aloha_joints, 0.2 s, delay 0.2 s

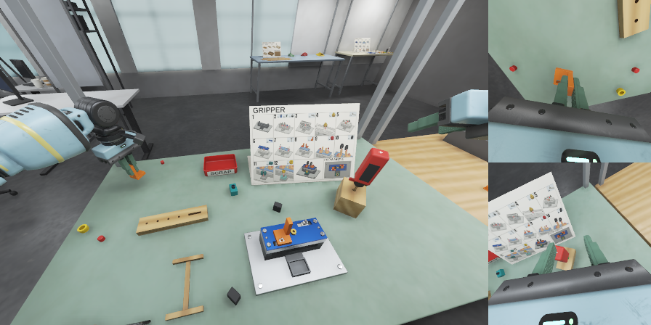R joints 141 79 -91 118 -107 79 -132, 523 -422 313, 71 -10 -70, -15 -99 0, 54. L joints 112 47 -83 69 86 -94 -87, 603 386 108, 0 1 -100, -94 34 0, 9. Torso joints 423. Base. Head 0 40. Camera 190 0 490, 76 0 -64, 0 -100 0
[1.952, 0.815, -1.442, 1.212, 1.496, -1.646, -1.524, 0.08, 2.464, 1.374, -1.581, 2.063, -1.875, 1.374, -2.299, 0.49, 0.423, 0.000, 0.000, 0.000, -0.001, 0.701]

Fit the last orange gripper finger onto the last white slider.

[1.971, 0.779, -1.447, 1.482, 1.535, -1.680, -1.397, 0.00, 2.459, 1.374, -1.584, 2.063, -1.879, 1.371, -2.297, 0.49, 0.424, 0.000, 0.000, 0.000, 0.001, 0.702]
